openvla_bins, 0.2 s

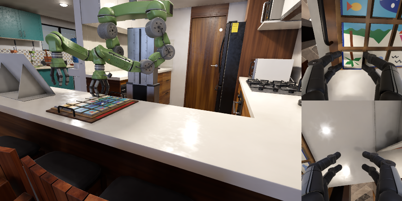R -559 -109 1007, -2 97 26, -82 -16 55, 53, tips 19 -34 146, 18 34 146, -18 34 146, -18 -34 146. L -322 -40 1028, -6 98 20, -44 15 -89, 51, tips 18 34 146, 18 -33 146, -18 -33 146, -18 34 147. Base. Camera 1225, 2 -97 -26

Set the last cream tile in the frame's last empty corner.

128 128 128 128 128 128 106 128 128 128 128 128 128 128 128 128 128 128 128 128 124 126 128 128 128 104 128 128 128 128 128 128 128 128 128 128 128 128 128 128 128
